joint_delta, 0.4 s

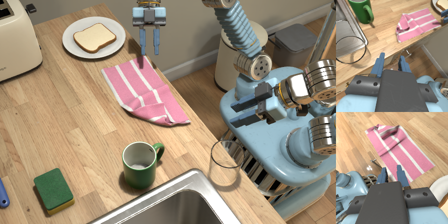R joints 4 17 18 52 9 88 -51, 541 -175 978, 33 62 -72, 88 -47 0, 28. L joints -29 -2 -8 73 -1 71 -26, 485 163 1010, 57 -46 -68, -63 -78 -1, 40. Torso joints 236. Camera 992 615 1813, -35 -53 -77, -85 52 3

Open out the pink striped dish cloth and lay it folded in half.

R552550509406538623395501 L506520493475548539436500
